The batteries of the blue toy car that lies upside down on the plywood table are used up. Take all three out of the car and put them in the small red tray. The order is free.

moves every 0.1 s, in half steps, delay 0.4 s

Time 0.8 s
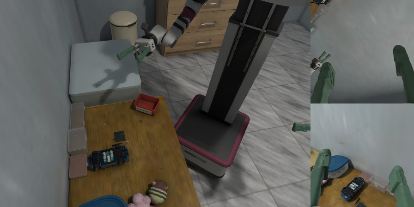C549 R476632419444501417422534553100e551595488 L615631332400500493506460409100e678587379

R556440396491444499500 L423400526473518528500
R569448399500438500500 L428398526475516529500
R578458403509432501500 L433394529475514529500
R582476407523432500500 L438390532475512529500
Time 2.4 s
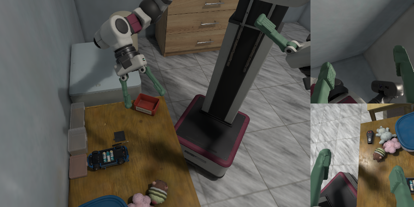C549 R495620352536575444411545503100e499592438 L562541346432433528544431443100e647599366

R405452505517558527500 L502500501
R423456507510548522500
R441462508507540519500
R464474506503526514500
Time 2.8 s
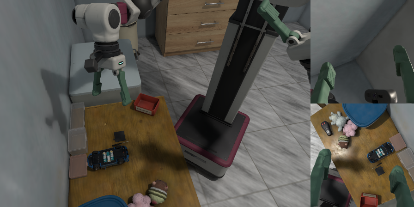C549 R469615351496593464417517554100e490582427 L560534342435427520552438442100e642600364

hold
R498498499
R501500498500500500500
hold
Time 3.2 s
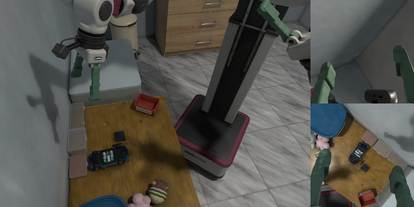C549 R454605353472593477440501580100e486574421 L560534342435427520552438442100e642600365

hold
hold
hold
R502504501 L500504500
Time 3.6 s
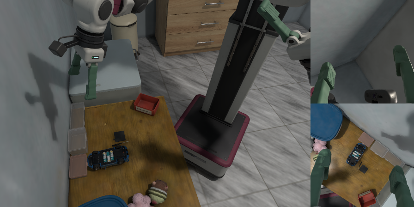C549 R453605353470593478441500581100e486573420 L560534342435427520552438442100e642600365

R500510500e500510500 L500510500e498510499
R500518500e500518500 L500516500e498520499
R500524500e498526499 L500522500e499526497
R500528500e500530500 L500530500e501530498
R499534502e500536500 L500536500e500536500
R500542500e500540500 L500542500e499540502
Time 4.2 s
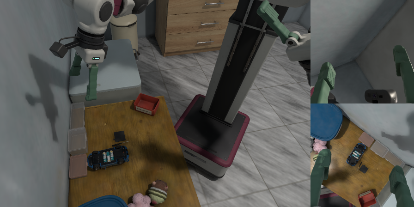C549 R453606353470593478441500581100e486574420 L560536342435427520552438442100e642601365

R500548500e502544501 L500548500e500542504
R500550500e502544501 L500550500e499542506
R500544500e502542501 L500544500e499540502
R500542500e500542500 L500542500e500540500
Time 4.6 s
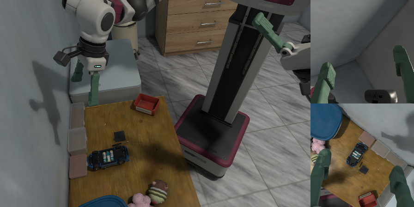C549 R453613353470593478441500581100e486581420 L560542342435427520552438442100e642607365

R500540500e500540500 L500540500e501540498
R502540501e500540500 L500540500e500540500
R500536500e500538500 L500536500e501538498
R500538500e500538500 L502538501e501538498
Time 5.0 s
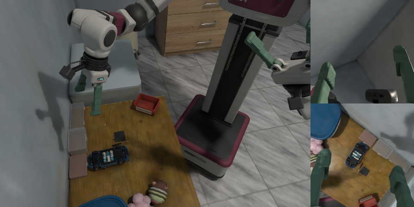C549 R453623353470593478441500581100e486590420 L560553342435427520552438441100e642617366

R500538500e500538500 L502538501e501540498
R500540500e500542500 L500540500e500542500
R500538500e500540500 L500540500e498542499
R500542500e500542500 L500542500e500542500
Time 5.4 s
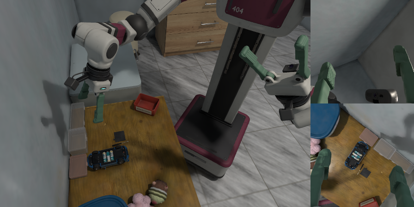C549 R453632353470593478441500581100e486599420 L560561342435427520552438442100e642625366

R500540500e500542500 L500540500e500542500
R500542500e500542500 L500542500e500542500
R500540500e500542500 L500542500e500542500
R500544500e500542500 L500544500e500542500
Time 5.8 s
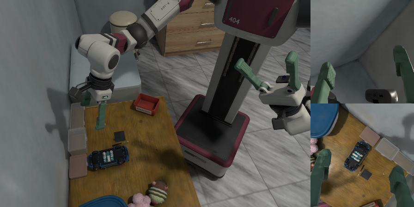C549 R453641353470593478441500581100e486608420 L560570342435427520552438442100e642634366

R500542500e500542500 L500540500e500542500
R502540501e500540500 L500538500e501540498
R502538501e500540500 L500538500e501540498
R500540500e500540500 L500542500e500540500
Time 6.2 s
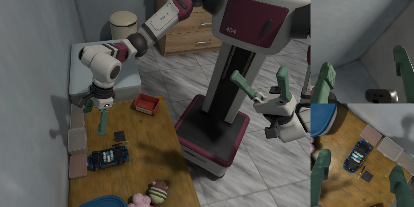C549 R453650353470593478441500581100e486617420 L560580342435427520552438442100e642644366

R500540500e500540500 L500542500e500540500
R500538500e500540500 L500538500e500540500
R500540500e500540500 L502540501e500540500
R500540500e500540500 L502540501e500540500
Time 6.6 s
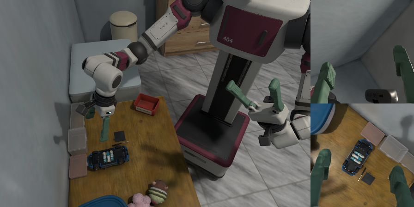C549 R453659353470593478441500581100e486627420 L560588342435427520552438442100e642653366

R500540500e500540500 L500540500e500540500
R500540500e500540500 L500540500e498540499
R500540500e500540500 L500540500e500540500
R500540500e500540500 L500540500e500540500
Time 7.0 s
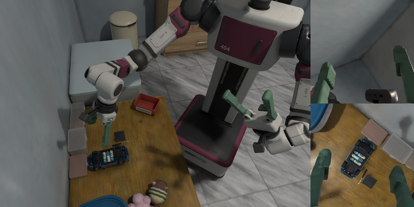C549 R453668353470593478441500581100e486635420 L560598342435427520552438442100e642662366

R500538500e500540500 L500538500e498540499
R500538500e500540500 L500538500e498540499
R500538500e500540500 L500538500e500540500
R500540500e500540500 L500540500e500540500
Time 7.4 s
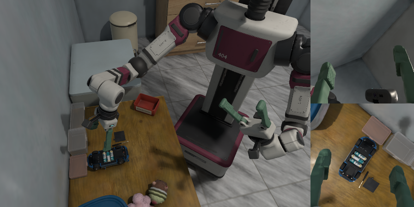C549 R453677353470593478441500581100e486644420 L560606342435427520552438442100e642670366

R499540502e500540500 L500540500e500540500
R500540500e500540500 L500540500e500540500
R500538500e500540500 L500538500e500540500
R500534500e498538499 L500534500e500538496
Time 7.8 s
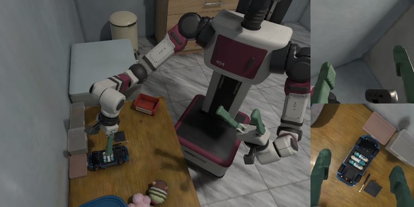C549 R453686353470593478441500581100e486653420 L560615342435427520552438442100e642679366

R500528500e497534498 L500528500e500538493
R500520500e498526499 L500522500e500528496
R500514500e500516500 L502514501e501516498
L501506503e499508502
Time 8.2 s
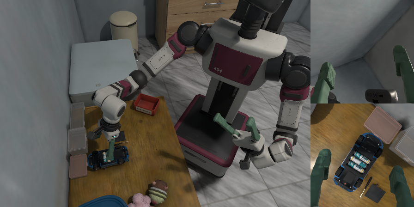C549 R453694353470593478441500581100e486662420 L560624342435427520552438442100e642688366

R502504501
L500502500
hold
hold
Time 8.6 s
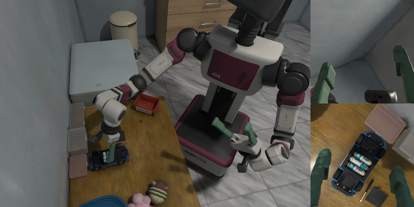C549 R453699353470593478441500581100e486668420 L560629342435427520552438442100e642694364

hold
R502512501502510492500
R502524504507520485500
R504532505510526480500
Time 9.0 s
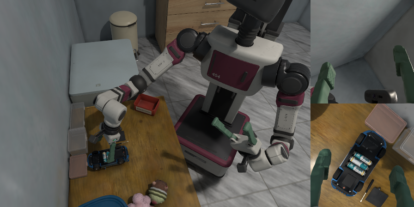C549 R453700353470593478441500581100e486668420 L560629342435427520552438442100e642694365

R505536508512530477500
R505542508512532477500
R506548506513528480500
R505554503508518486500
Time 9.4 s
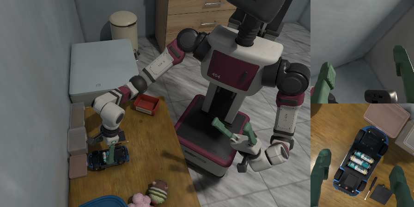C549 R453703353475595484450502586100e486667418 L560629342435427520552438442100e642694365

R502554501503508495500
R500548500
R500538500499500502469
R499520502
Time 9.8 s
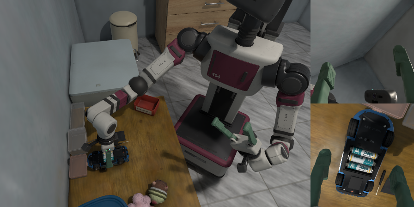C549 R454713355489599497470500595100e487663412 L560629342435427520552438442100e642695365

hold
R500500500
hold
hold
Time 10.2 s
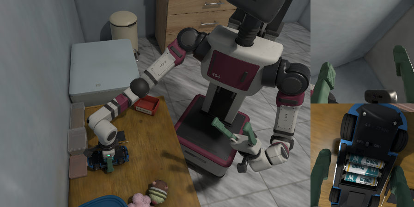C549 R455723355490599498472500596100e488663409 L560629342435427520552438442100e642695365

hold
hold
hold
hold
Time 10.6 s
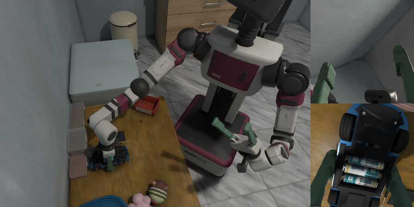C549 R454723355490599497472500596081e488664410 L560629342435427520552438442100e642695365

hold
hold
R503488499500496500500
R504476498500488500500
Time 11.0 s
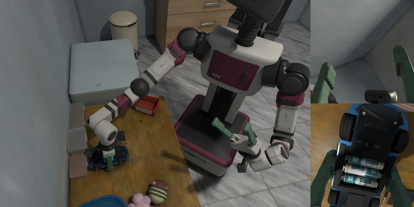C549 R454723355490599497472500596080e488664410 L560629342435427520552438442100e642695365

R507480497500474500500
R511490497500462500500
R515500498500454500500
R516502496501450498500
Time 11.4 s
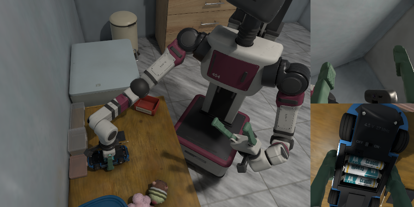C549 R455721355490599497469500595080e488664410 L560629342435427520552438442100e642695365

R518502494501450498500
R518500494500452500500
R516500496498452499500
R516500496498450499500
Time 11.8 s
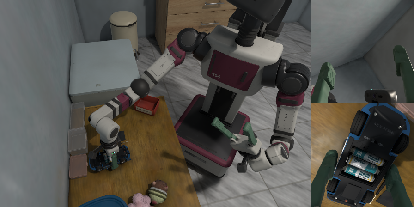C549 R457719354491599494442500582082e488665412 L560629342435427520552438442100e642695365

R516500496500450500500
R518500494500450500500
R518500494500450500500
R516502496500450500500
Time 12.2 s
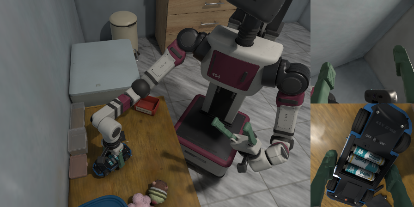C549 R461719353494599491416500555083e489667413 L560629342435427520552438442100e642695365

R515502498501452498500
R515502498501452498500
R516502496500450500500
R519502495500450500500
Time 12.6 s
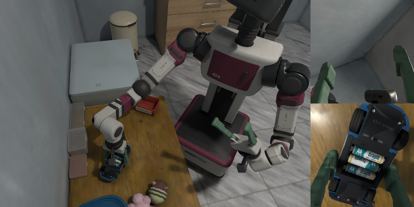C549 R465719352498599489402500519078e490668413 L560629342435427520552438442100e642695365

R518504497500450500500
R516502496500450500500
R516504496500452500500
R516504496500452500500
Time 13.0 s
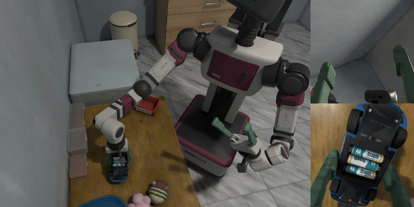C549 R468719351502599489402500481076e491669412 L560629342435427520552438442100e642695365

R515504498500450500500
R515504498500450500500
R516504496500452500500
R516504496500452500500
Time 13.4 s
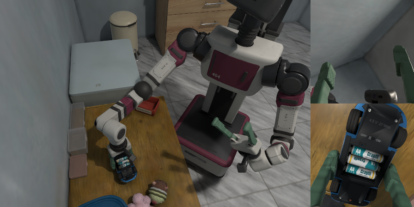C549 R472719350506599491416500446076e492669411 L560629342435427520552438442100e642695365

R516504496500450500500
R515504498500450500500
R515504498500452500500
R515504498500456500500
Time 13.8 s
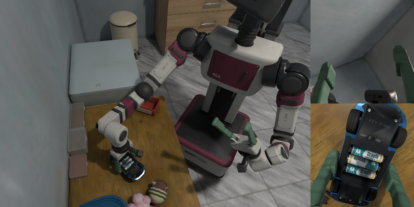C549 R476719349509599493442500419076e493668409 L560629342435427520552438442100e642695365

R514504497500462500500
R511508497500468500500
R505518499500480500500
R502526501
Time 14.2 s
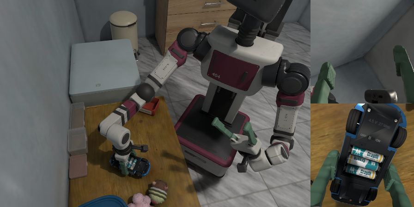C549 R479719349510599497476500403076e494668407 L560629342435427520552438442100e642695365

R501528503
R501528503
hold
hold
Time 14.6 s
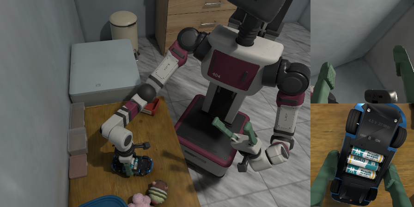C549 R481719348510599499496499400076e495667405 L561629342435427520552438442100e642694365

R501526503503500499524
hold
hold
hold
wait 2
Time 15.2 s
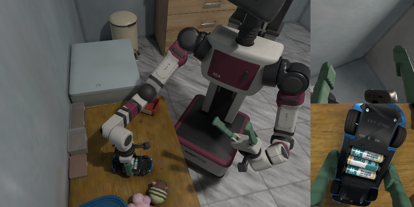C549 R481719348510600499496499400076e496667405 L561629343435427520552438442100e642695365

hold
hold
hold
hold
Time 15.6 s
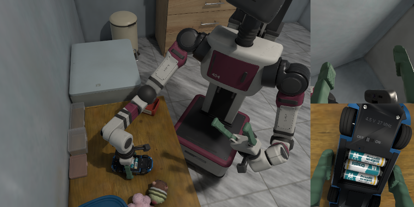C549 R481723348510599500496500400097e496668405 L560629342435427520552438442100e642695365

R500500500
R500496500
R497468501
R492440505500502500500
R484438511501522503500
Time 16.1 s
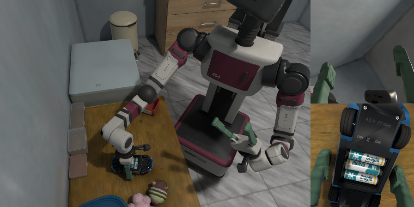C549 R481723348510599500496500400100e496668405 L560629342435427520552438442100e642694365

R473450517502542504500
R473466521501558505500
R476476520500566507460
R479484520500568507460
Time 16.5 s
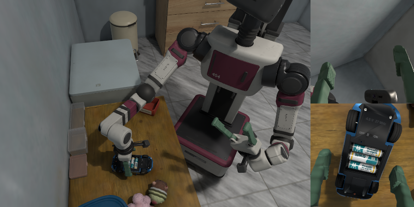C549 R480714349510600499493500400100e495667405 L560629342435427520552438442100e642695365

R479490520499568506460
R480494521497568505500
R480494521497568505500
R480496521497568505460
